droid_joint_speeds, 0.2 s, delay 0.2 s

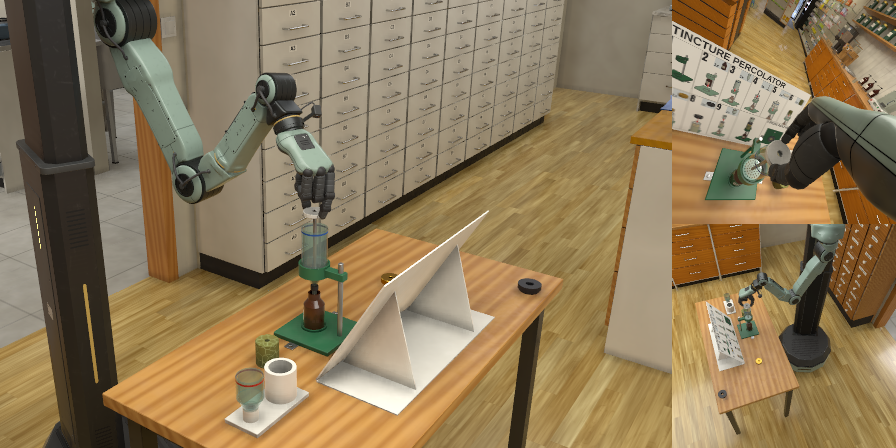R joints 66 24 119 -14 -108 14, 281 -521 305, 0 0 -100, 2 -100 0, 26, tips 20 25 148, 19 87 150, 8 53 81, -13 49 72. Torso joints 706. Base. Camera -514 -1782 884, 52 77 -38, 83 -55 2

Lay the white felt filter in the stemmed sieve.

[0.00, -0.11, -0.07, 0.01, 0.17, 0.04, 0.90, 0.000, 0.000, 0.000, 0.000, 0.000, 0.000, 0.000, 0.000, 0.000, 0.000, 0.000, 0.000, 0.000, 0.000, 0.000, 0.00]
